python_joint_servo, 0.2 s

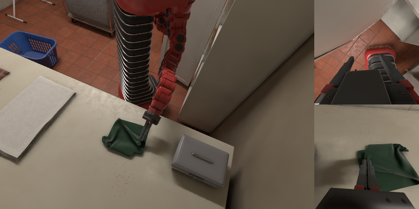R joints 100 20 17 16 4 -27 -161, -320 -764 944, -58 -48 -66, -63 77 0, 2. L joints -7 5 -33 36 -87 -39 -50, 407 169 745, 0 0 -100, 0 -100 0, 80. Torso joints 612. Camera -451 -1032 1750, 29 45 -84, 92 -38 12
right.servo_j([1.739, 0.341, 0.299, 0.280, 0.064, -0.465, -2.803])
right.gripper.move(0.002)
left.servo_j([-0.114, 0.079, -0.569, 0.628, -1.514, -0.686, -0.867])
left.gripper.move(0.080)
torso.move(0.612)

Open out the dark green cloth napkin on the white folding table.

right.servo_j([1.714, 0.327, 0.297, 0.319, 0.060, -0.496, -2.780])
right.gripper.move(0.003)
